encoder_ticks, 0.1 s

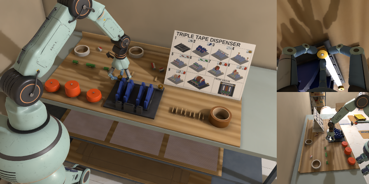R joints 24 39 99 6 35 23, 456 -208 43, -1 1 -100, 63 -78 -1, 34, tips 0 -25 132, 22 12 132, -21 13 132. Torso joints 280. Base. Camera -607 -635 1035, 69 21 -69, 32 -95 3
2316,2496,3174,2114,2450,2308,34,0,-25,132,22,12,132,-21,13,132,280,0,0,2048

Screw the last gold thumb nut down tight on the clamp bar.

2313,2496,3174,2108,2451,2031,34,0,-26,132,22,13,132,-21,13,132,280,0,0,2048
